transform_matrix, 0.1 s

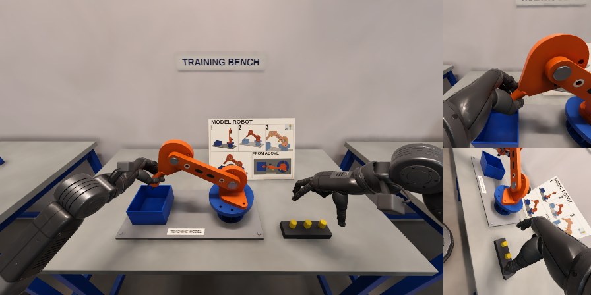R 401 -262 991, 0 0 -100, 71 70 0, 96, tips 15 -12 123, 23 105 124, 6 106 125, -10 40 70, -21 39 63. L 526 203 993, 40 -55 -74, -91 -31 -26, 15, tips 16 -34 124, 21 -62 125, 5 -66 125, -12 -72 122, -29 -61 109. Base. Head 0 29. Camera 119 -2 1368, 84 0 -54, 0 -100 0
right matrix: -0.703 0.711 -0.004 0.401 0.711 0.703 0.001 -0.262 0.003 -0.002 -1.000 0.991; gripper: 0.096; thumb: 0.015 -0.012 0.123; index: 0.023 0.105 0.124; middle: 0.006 0.106 0.125; ring: -0.010 0.040 0.070; little: -0.021 0.039 0.063
left matrix: 0.081 -0.914 0.397 0.526 -0.777 -0.307 -0.549 0.203 0.624 -0.264 -0.735 0.993; gripper: 0.015; thumb: 0.016 -0.034 0.124; index: 0.021 -0.062 0.125; middle: 0.005 -0.066 0.125; ring: -0.012 -0.072 0.122; little: -0.029 -0.061 0.109
base: 0.000 0.000 0.000
head: -0.002 0.498

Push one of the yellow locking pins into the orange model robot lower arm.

right matrix: -0.661 0.751 -0.004 0.403 0.751 0.661 0.003 -0.261 0.005 -0.001 -1.000 0.985; gripper: 0.085; thumb: 0.015 -0.003 0.124; index: 0.024 0.092 0.126; middle: 0.006 0.096 0.125; ring: -0.010 0.040 0.066; little: -0.021 0.039 0.060
left matrix: 0.087 -0.916 0.393 0.526 -0.774 -0.310 -0.552 0.205 0.627 -0.256 -0.736 0.993; gripper: 0.000; thumb: 0.019 -0.066 0.108; index: 0.020 -0.044 0.119; middle: 0.005 -0.058 0.122; ring: -0.012 -0.067 0.121; little: -0.024 -0.061 0.109
